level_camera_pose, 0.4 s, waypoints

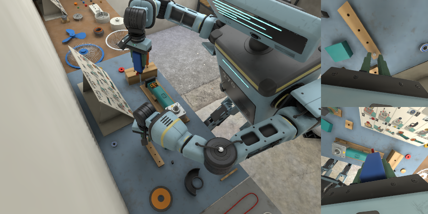R -83 583 687, 0 100 0, -89 0 45, 42. L -44 813 411, 0 100 0, -97 0 23, 20. Base. Camera 861, 2 81 59, 100 -3 0
R479646422500600500411500545042 L489703353500600500403500523020 B500500500

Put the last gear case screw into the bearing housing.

R479646422500600500411500545032 L489707353
